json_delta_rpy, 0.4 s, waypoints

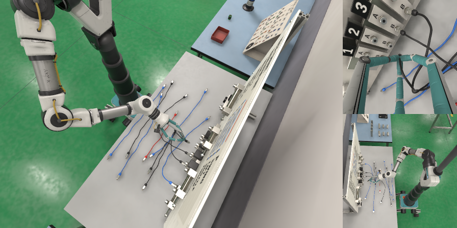R 622 -137 88, 82 6 -57, -56 -5 -83, 0, tips 0 -7 197, 4 3 198, -3 2 197. Base. Camera 709 -396 1038, -22 33 -92, 81 59 2

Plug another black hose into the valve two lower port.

{"arm": {"position": {"x": -8.5, "y": 0.1, "z": 46.2}, "rotation": {"roll": -0.1, "pitch": 0.0, "yaw": 0.6}, "grip": 0.10, "thumb": {"thumb_x": 0.0, "thumb_y": 15.4, "thumb_z": -5.9}, "index": {"index_x": -18.9, "index_y": -11.6, "index_z": -9.9}, "middle": {"middle_x": 18.8, "middle_y": -10.1, "middle_z": -9.0}}, "base": {"forward": 0.0, "left": 0.6, "turn_left": 0.0}}
